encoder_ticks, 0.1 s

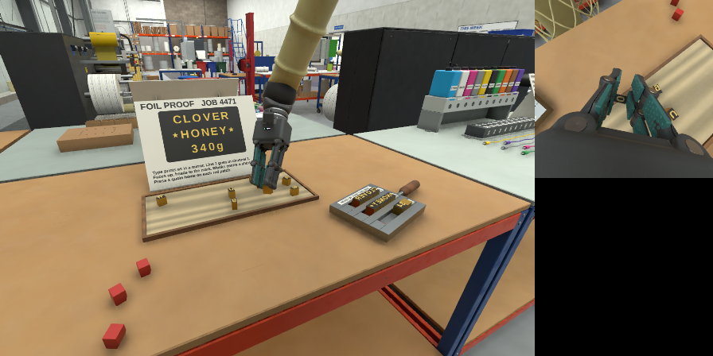R joints 127 15 1 100 20 -60 43, 658 -217 947, -40 51 -76, 88 44 -17, 20. Torso joints 707. Base. Camera 225 105 1210, 72 -55 -43, -61 -80 0
3495,2213,2056,3180,2275,1369,2541,20,707,0,0,2048

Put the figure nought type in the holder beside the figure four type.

3517,2228,2041,3212,2275,1388,2535,15,707,0,0,2048
